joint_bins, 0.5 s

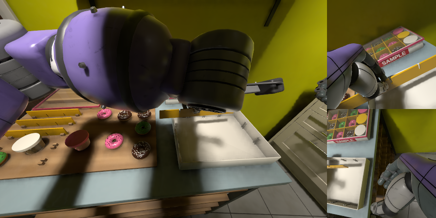R joints 140 85 -73 75 -62 110 -149, 411 -440 181, -41 68 -61, 81 -3 -59, 39, tips 15 20 124, 21 74 125, 4 74 125, -12 75 122. L joints 140 9 -86 119 55 -96 112, 470 -120 102, 17 -20 -96, -98 -1 -18, 0, tips 16 -43 122, 21 -56 124, 5 -56 124, -12 -55 121. Torso joints 232. Base. Camera 221 -6 322, 76 -5 -65, -7 -100 0

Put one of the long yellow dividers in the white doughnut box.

128 128 128 128 128 128 128 104 128 128 128 128 128 128 128 128 128 128 128 128 124 101 120 104 121 138 127 0 128 128 128 128 128 128 128 128 128 128 128 128 128 128 128 128
